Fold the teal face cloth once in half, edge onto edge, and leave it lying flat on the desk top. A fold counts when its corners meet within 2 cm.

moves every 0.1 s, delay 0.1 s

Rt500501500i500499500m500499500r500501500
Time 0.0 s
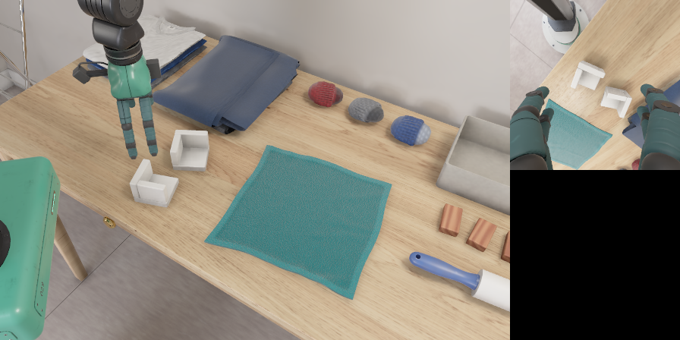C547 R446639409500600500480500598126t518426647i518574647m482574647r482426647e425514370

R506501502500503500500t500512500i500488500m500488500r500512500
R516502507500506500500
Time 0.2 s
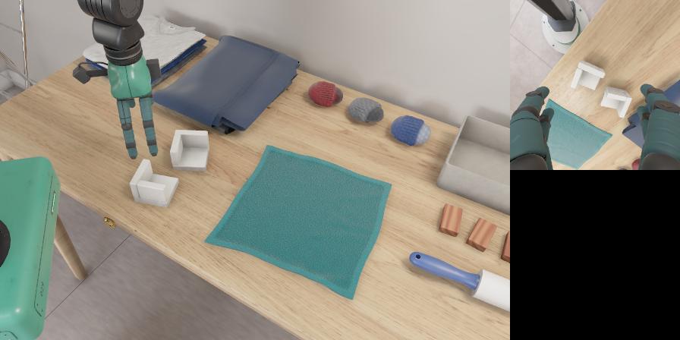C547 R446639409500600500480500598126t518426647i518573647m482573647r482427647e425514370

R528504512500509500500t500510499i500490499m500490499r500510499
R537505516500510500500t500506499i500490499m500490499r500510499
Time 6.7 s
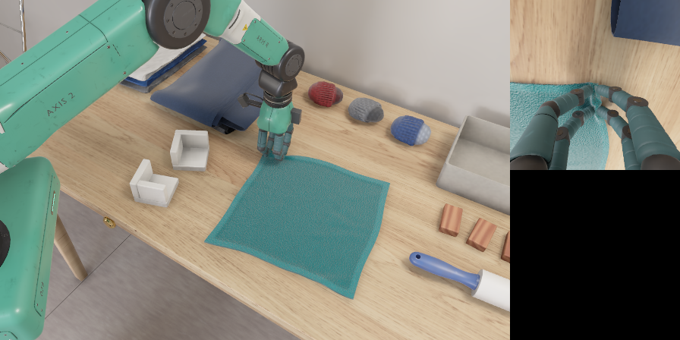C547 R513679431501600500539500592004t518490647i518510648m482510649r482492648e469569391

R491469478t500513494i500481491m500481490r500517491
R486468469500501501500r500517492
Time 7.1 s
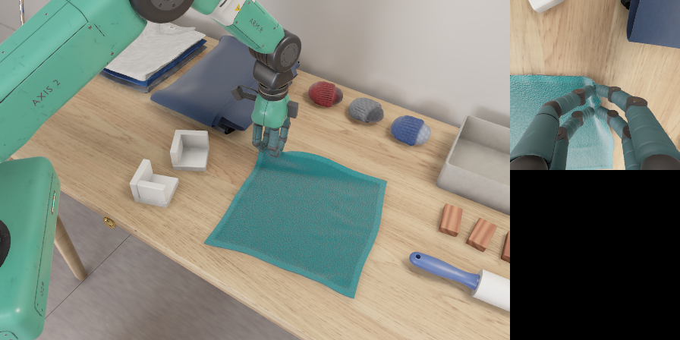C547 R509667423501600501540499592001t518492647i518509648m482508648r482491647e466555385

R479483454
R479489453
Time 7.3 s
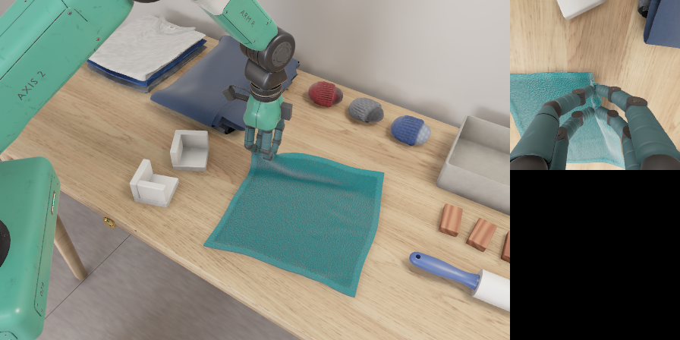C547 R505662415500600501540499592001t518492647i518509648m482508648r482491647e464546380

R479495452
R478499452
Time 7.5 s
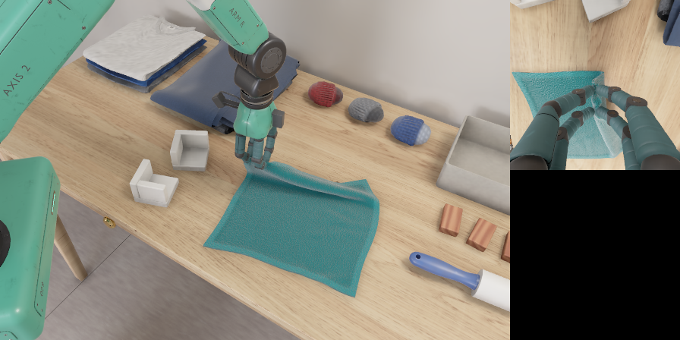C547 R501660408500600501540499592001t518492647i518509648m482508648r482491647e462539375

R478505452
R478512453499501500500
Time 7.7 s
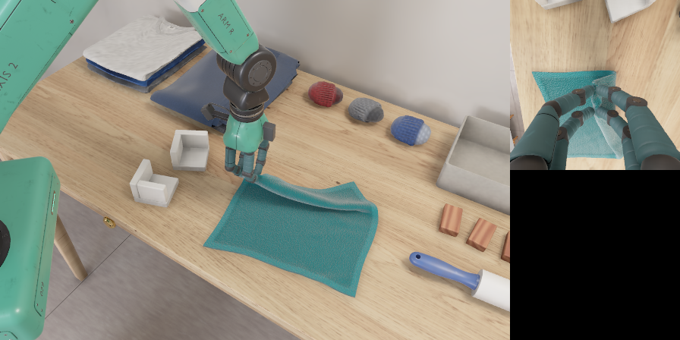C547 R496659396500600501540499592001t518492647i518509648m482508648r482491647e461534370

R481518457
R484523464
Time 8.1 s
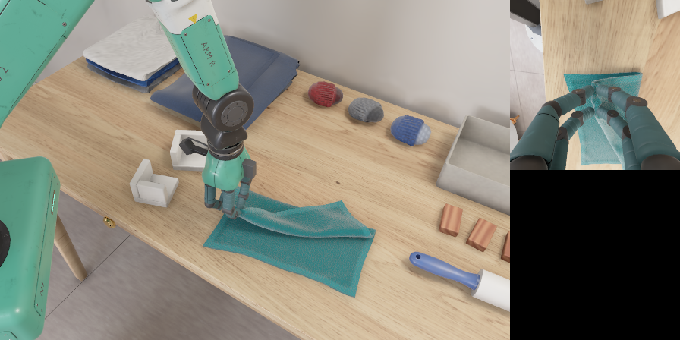C547 R488666379500600500541499591001t518492647i518509648m482508648r482491647e463533364

R495521490
R498517495
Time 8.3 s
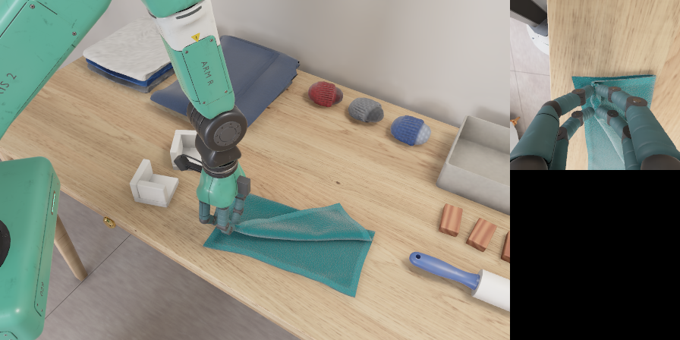C547 R486671375500600500541500591001t518492647i518509648m482508648r482491647e466536364

R499510498
R500504500
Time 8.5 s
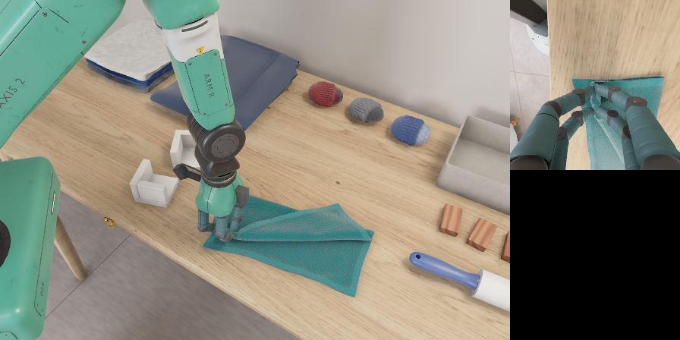C547 R485675374499600501541500591001t518492647i518509648m482508648r482491647e469539364

hold
hold
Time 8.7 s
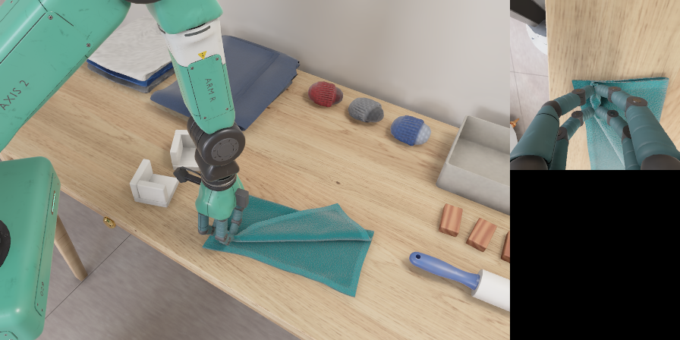C547 R485676373500600500541500591001t518492647i518509648m482508648r482491647e469539364

R500500500
R499500497
R497500494
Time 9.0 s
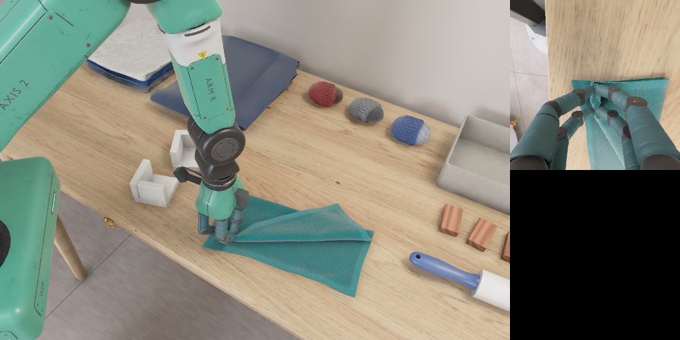C547 R485676373499600500541500591001t518492647i518509648m482508648r482491647e469540364

R498500494
R499500497
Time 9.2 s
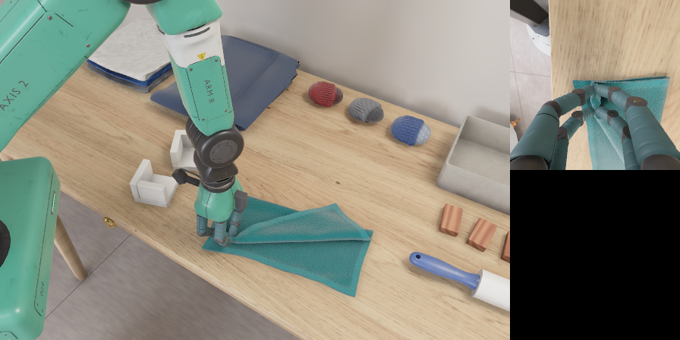C547 R484676372499600500541500591001t518492647i518509648m482508648r482491647e469539364

hold
hold
R500499500m500482491
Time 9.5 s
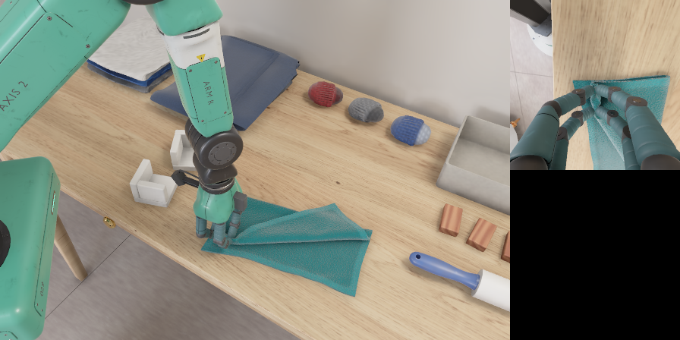C547 R484676372499600500541500591001t518492647i518509648m482508648r482491647e470539363

R500497500t500506497i500488494m500488494r500510495
R500493500t500493499i500504498m500504498r500495499
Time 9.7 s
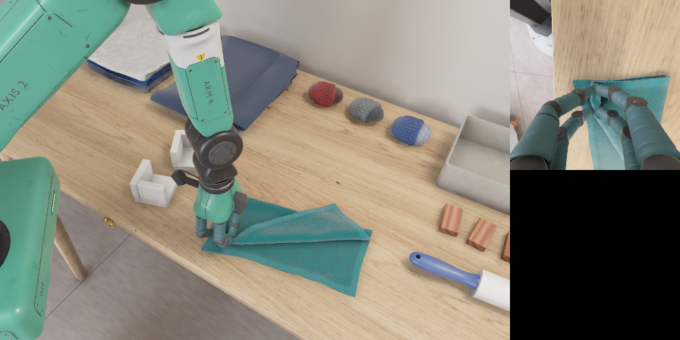C547 R484676372499600500541500591001t518492647i518509648m482508648r482491647e470539363

R501489501t500482500i500517499m500518499r500482500
R504479502500497500500t500480500i500521500m500521499r500479500
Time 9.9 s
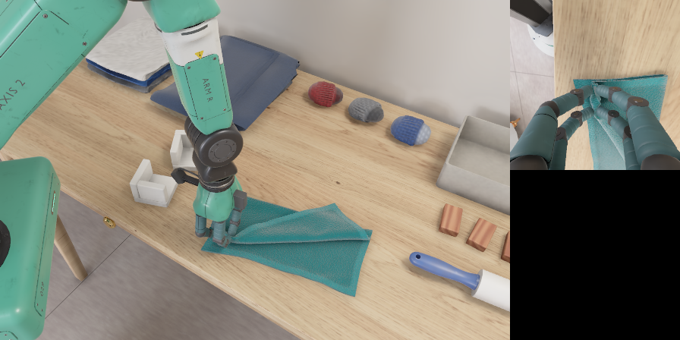C547 R484674372500600500541500591006t518488646i518510646m482510646r482489646e469538363

R511470504500493501500m500517500
R525466509500489502500t500495500i500508500m500508500r500493500
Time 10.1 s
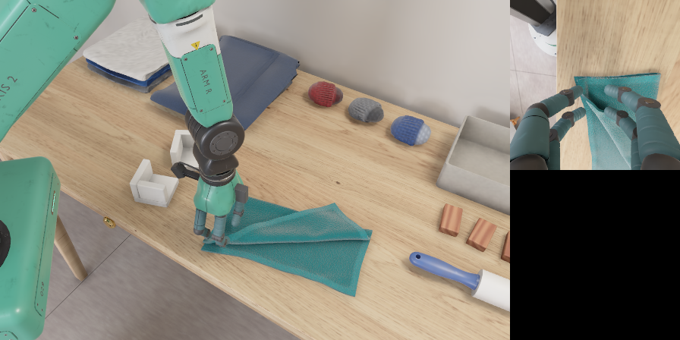C547 R485669372499600500538500592036t518473647i518525647m482525646r482475647e467535362

R537470514500487503500m500502500
R547479518500486503500
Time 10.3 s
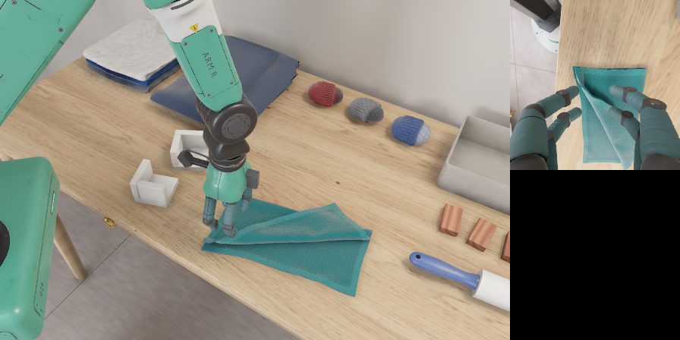C547 R491662374498600500531500595043t518470647i518529647m482529646r482471646e464531360

R551488520500485503500
R553496520500485503500
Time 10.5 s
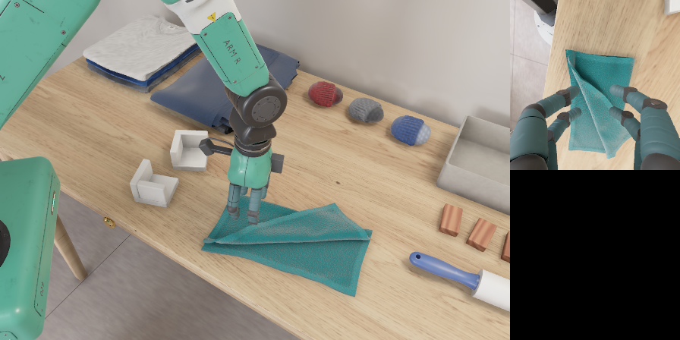C547 R501658378496600500521501598043t518471647i518529647m482529646r482471647e465532359

R553503520500485503500
R552510520500485502500
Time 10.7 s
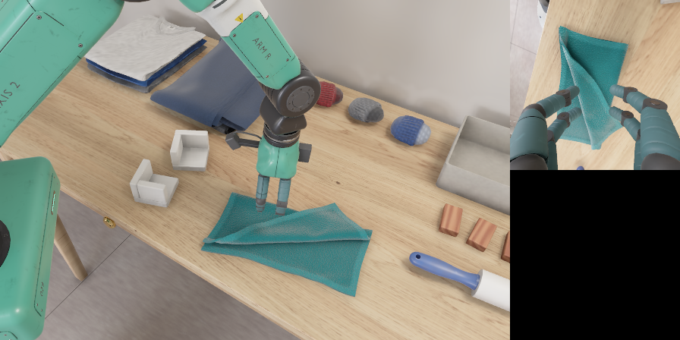C547 R511658381493600499511501599043t518471647i518529647m482529646r482471647e469537360

R551515520500485502500
R545520517500486502500
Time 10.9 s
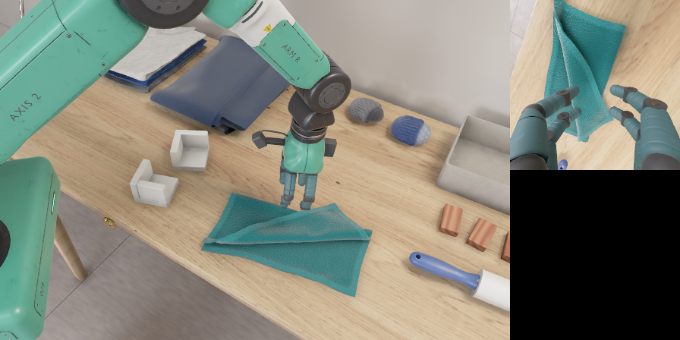C547 R522660385491600498500502600043t518471647i518529647m482529646r482471647e475545362

R537523514501486502500
R527525510501486502500
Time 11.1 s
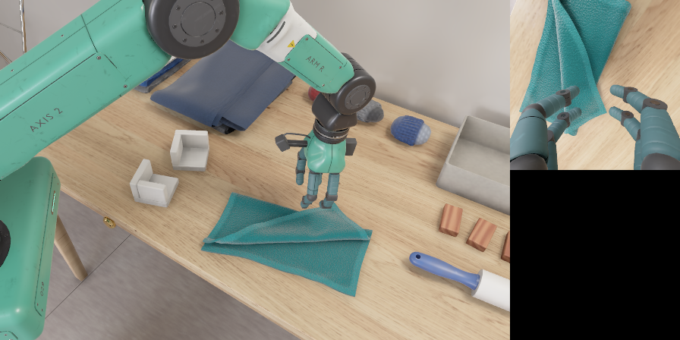C547 R530664388489599497490502599043t518471647i518529647m482529646r482471647e480555364

R518524507501486502500
R509520504500488501500
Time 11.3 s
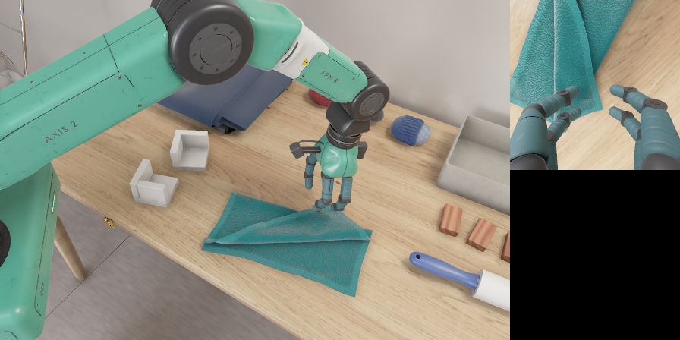C547 R535669390488599497480501598043t518471647i518529647m482529646r482471647e484564365

R504514502500490501500
R501507501500494500500
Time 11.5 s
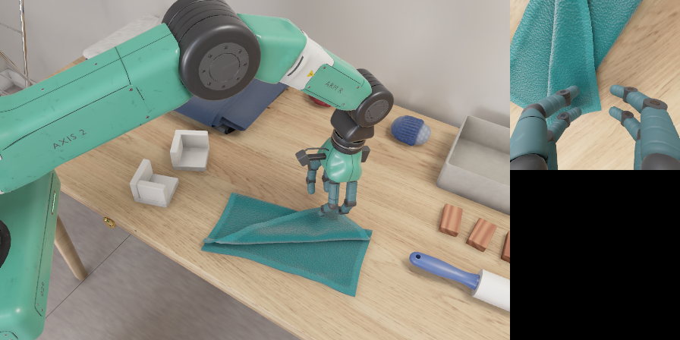C547 R537673391487599496472500596043t518471647i518529647m482529646r482471647e486571366

hold
R500501500
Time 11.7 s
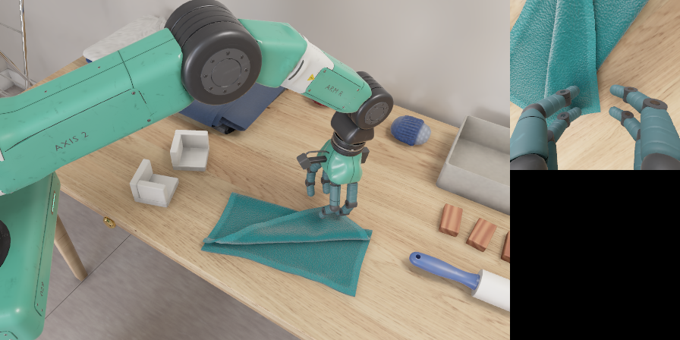C547 R537674391487599495468500595043t518471647i518529647m482529646r482471647e487573367

hold
hold
R501506501500496502500t500506500i500495500m500495500r500505500
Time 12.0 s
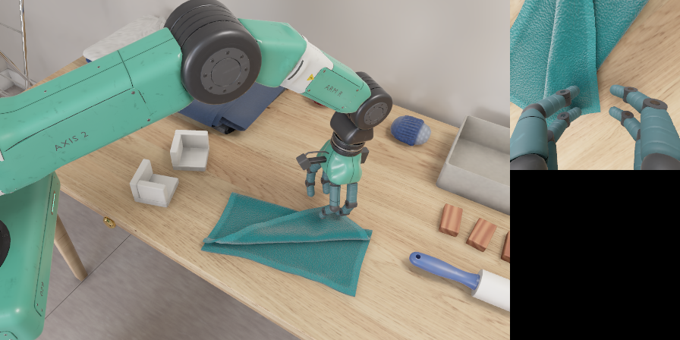C547 R537675391487599495468500595043t518471647i518529647m482529646r482471647e487573367

R502511501499492503500
R502514501499492503500t500506500i500495500r500505500
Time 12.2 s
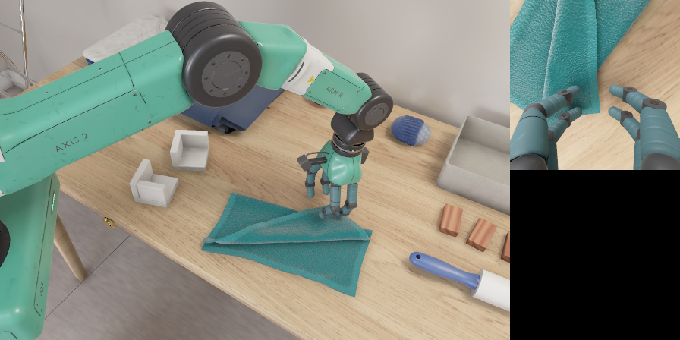C547 R537676391486599495465500594037t518474647i518527647m482527646r482473647e487574367

R501511501499494502500t500506500i500495500m500496500r500505500
R501506499t500505500i500495500m500496500r500505500
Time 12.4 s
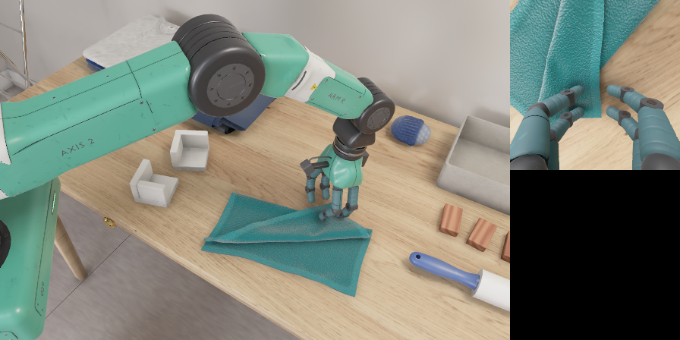C547 R537678391484599493461500592032t518477647i518525647m482525646r482475647e488578367

R501504498500499500500t500505500i500495500m500496500r500505500
R502504498t500505500i500495500m500496500
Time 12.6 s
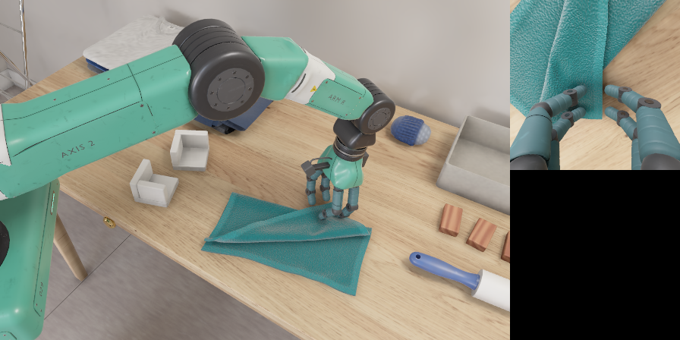C547 R538679391484598492459500591024t518481647i518521647m482522646r482478646e488580368

R501503498t500505500i500495500m500496500r500504500
R501503497t500505500i500495500m500496500r500504501
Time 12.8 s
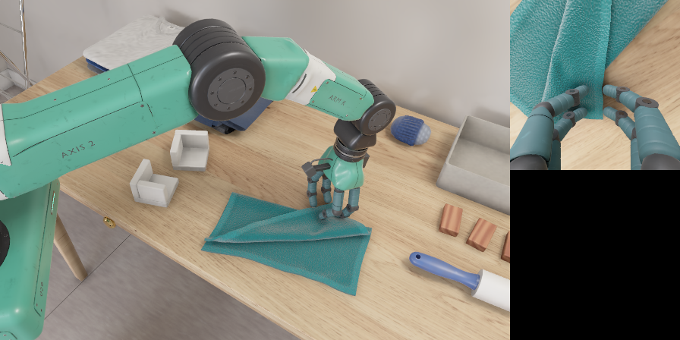C547 R538679390484598492459501591018t518485647i518519647m482520646r482481646e488580367

R501503497t500505500i500495500m500496500
R501503497t500505500i500495500m500496500r500503501
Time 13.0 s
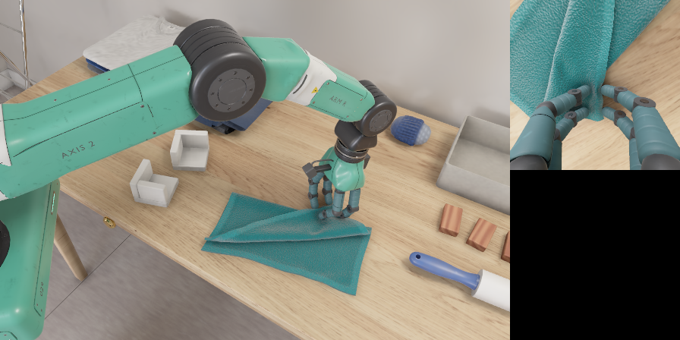C547 R538679389484598492458500591012t518488647i518516647m482517646r482484646e488580367

R501503498t500505500i500495500m500496500r500503501
R501503498t500505500i500494500m500495500r500503501
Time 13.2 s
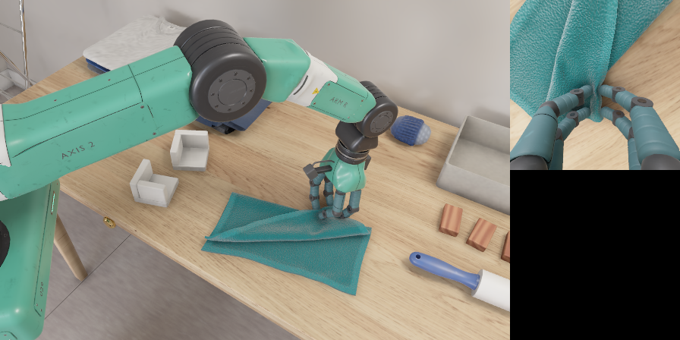C547 R539679389484598492458500591007t518490647i518513647m482515646r482486646e488580367

R501503498t500505500i500494500m500495500r500503501
Rt500506500i500493499m500495500r500504501
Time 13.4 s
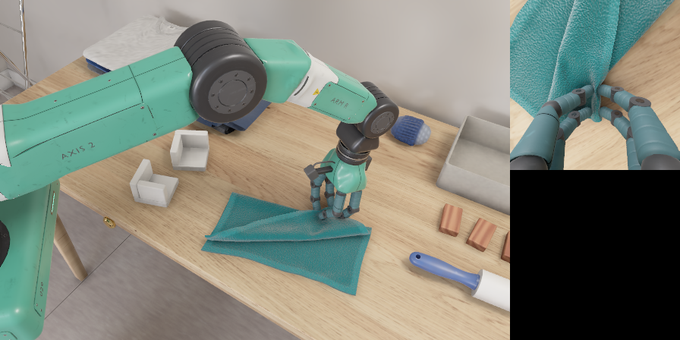C547 R539679388484598492458500591004t518492647i518512648m482513647r482488646e489580366

Rt500507499i500496498m500495500r500504500
Rt500502499i500496498m500495500r500505500
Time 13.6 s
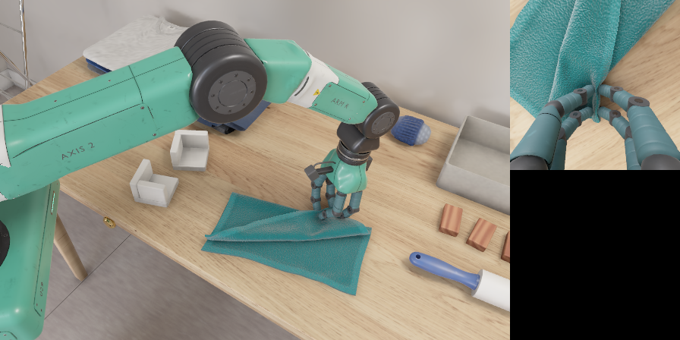C547 R539678388484598493458500591003t518494648i518513649m482511647r482489647e489580366

R500503500500501500500m500494500r500506500
R500498499500506499500i500495498m500493499r500501499
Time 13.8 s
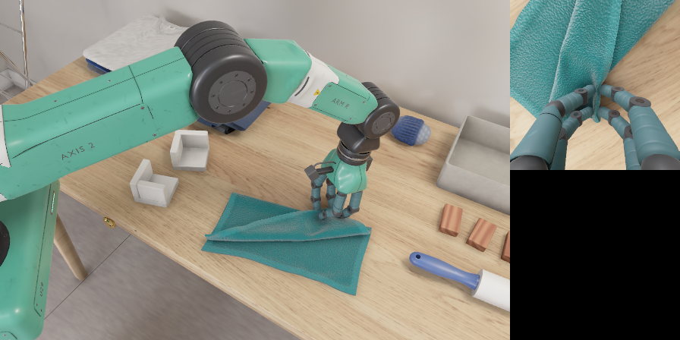C547 R539678388484598493458500591003t519494648i518514648m482510647r482490647e489580366

R500492497501511498500t500503499m500496499r500503499
R500483491501515497500t500508497i500489496m500491496r500509496
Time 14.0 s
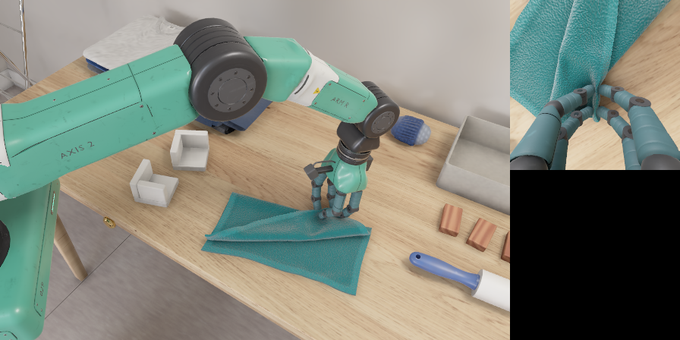C547 R539678388485599493463501593004t518493648i518513648m482509648r482489648e489579366

R501475484501517496500t500511495i500484493m500486493r500516493
R501478472500517496500t500513493i500480491m500483491r500518491
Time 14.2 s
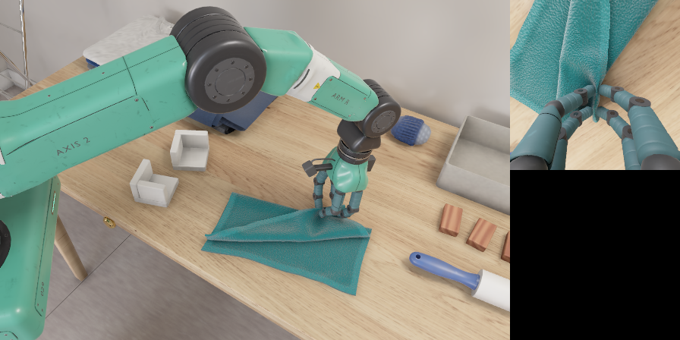C547 R539674386487599495473501596002t518494647i518513648m482508648r482490647e488574364

R502487461500517496500t500513494r500518492
R503498454500518496500
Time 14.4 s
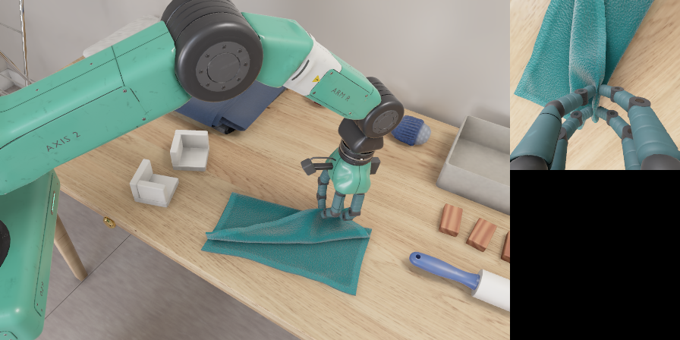C547 R539670380489599497485501599001t518495647i518512648m482508647r482490647e487567361

R504505453500518496500
R503510457500518496500
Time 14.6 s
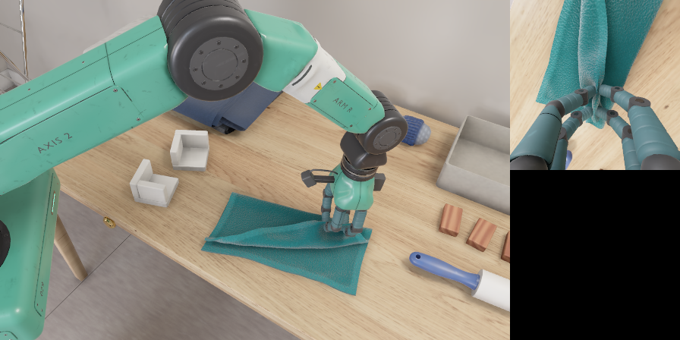C547 R540670370492600498498501600001t518495647i518512648m482507647r482490647e487562355

R502511461500517496500
R502510468500517496500
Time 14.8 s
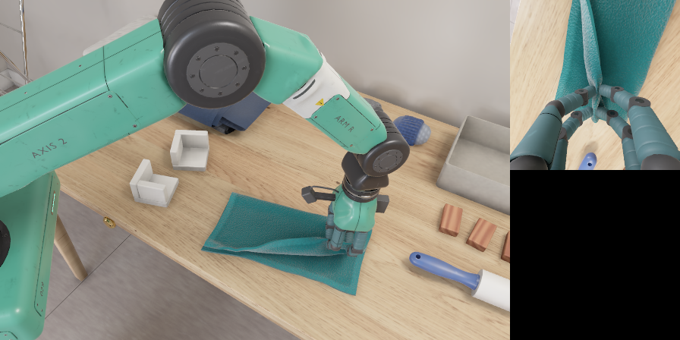C547 R540672362494600499510501599001t518495647i518512648m482507647r482490647e488560350

R502508474500517496500
R501506482500514497500
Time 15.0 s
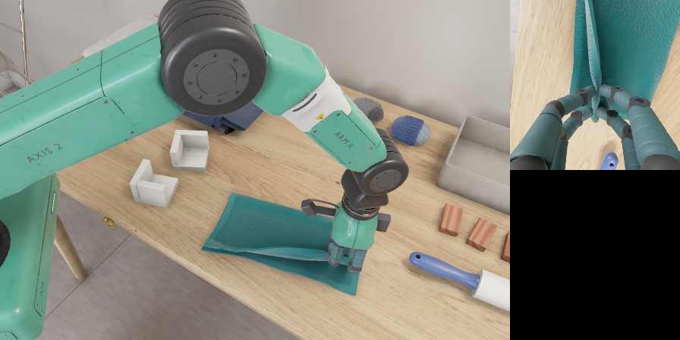C547 R541674355497600500522501598001t518495647i518512648m482507647r482490647e489559345

R500504488500510498500
R500502494
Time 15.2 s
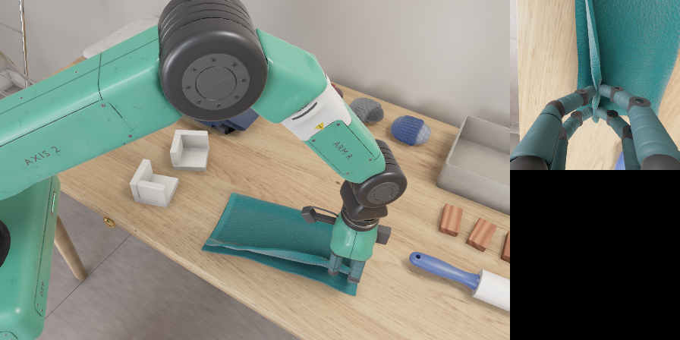C547 R541675352499600500531500595001t517495647i518512648m482507647r482490647e489559343

hold
hold
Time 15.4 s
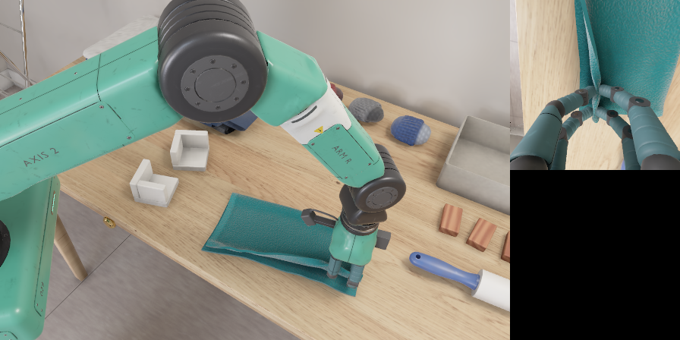C547 R541675351500600500533500594001t517495647i518512648m482507647r482490647e489559342

R500500500
hold
R500499500t501509495i500484493m500487493r500514493
R500498500t501496498i500497496m500501497r500501497
R500495500t501481500i500512499m500516500r500486500
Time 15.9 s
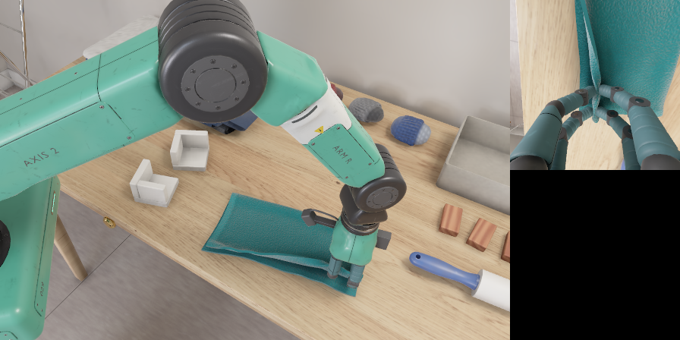C547 R541675351500600500533500594001t517495647i518512648m482508647r482490647e489559342

R500492500t501477500i500517500m500521500r500481500
R500484500t500481500i500517501m500520501r500482501
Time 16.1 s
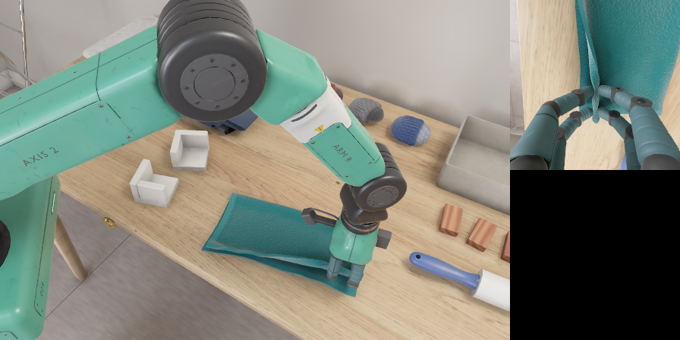C547 R541674351500600500533500594009t518488646i518513646m482512646r482487646e489558342

R500475500t500492499i500509500m500510500r500490500
R498464500t500498500m500503500r500497500
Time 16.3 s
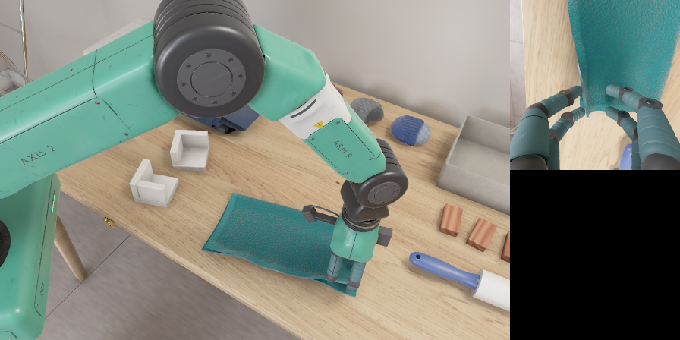C547 R541672351500600500533500594037t518473647i518526647m482526647r482474647e488556342

R496456500
R494451499
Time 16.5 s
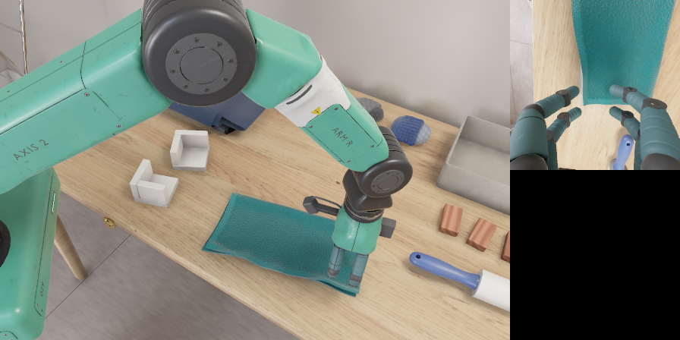C547 R541665351500600500533500594043t518470646i518529647m482530647r482471647e486552341

R492450498
R490453498
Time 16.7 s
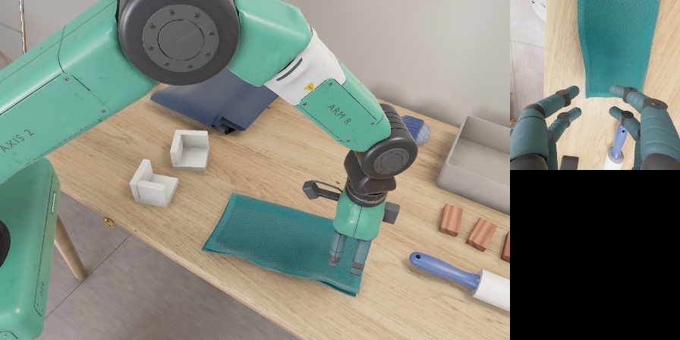C547 R540655351500600500533500594043t518470647i518529646m482529647r482471647e482545341

R489459498
R490469499
